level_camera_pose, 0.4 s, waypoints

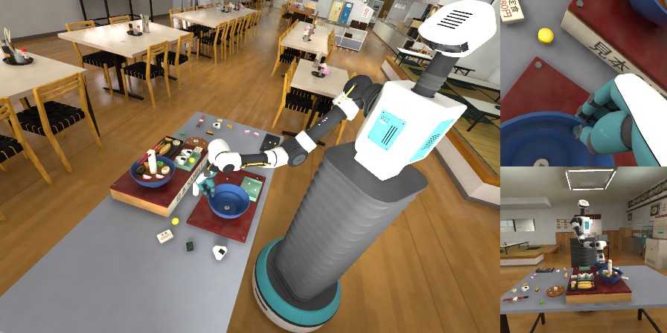R -36 746 670, 42 89 -16, -87 45 21, 0, tips 15 43 123, 21 54 126, 3 52 125, -12 48 121, -28 50 109. Base. Camera 1602, 11 64 76, 99 -17 0
R491686418542589484413545521000t500500500i500500500m500500500r500500500l500500500 B500500500

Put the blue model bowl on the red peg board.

R491689418543589484413545521000t502534480i498475487m501491495r500499500
